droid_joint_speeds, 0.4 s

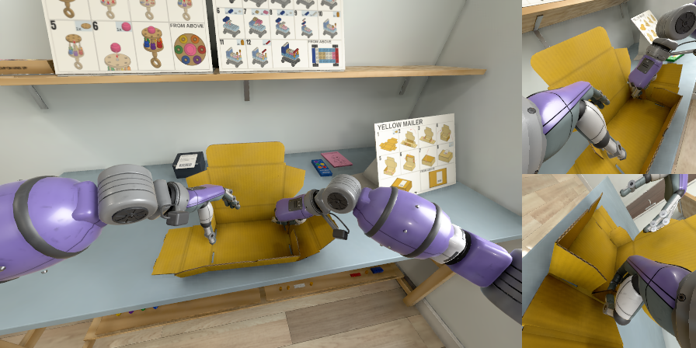R joints 77 49 -56 107 68 -54 -39, 539 -122 35, 36 -7 -93, 20 98 1, 0, tips 16 37 106, 20 52 104, 6 46 62, -10 44 55. L joints 102 54 -76 125 58 -54 50, 486 54 133, 0 -26 -97, -86 49 -13, 90, tips 15 6 124, 21 -99 126, 4 -99 125, -12 -99 122. Torso joints 363. Base. Head -6 35. Camera 192 -8 479, 81 -8 -58, -10 -100 0

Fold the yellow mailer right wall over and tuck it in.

[0.00, 0.00, 0.00, 0.00, 0.00, 0.00, 0.00, 1.00, 0.000, 0.000, 0.000, 0.000, 0.000, 0.000, 0.000, 0.000, 0.000, 0.000, 0.000, 0.000, -0.39, 0.29, 0.19, 0.31, -0.58, 0.19, 0.80, 0.00, 0.000, 0.015, -0.006, 0.000, -0.014, -0.006, 0.000, -0.016, -0.002, 0.000, -0.016, -0.002, 0.000, 0.000, 0.000, 0.000, 0.00, 0.00]
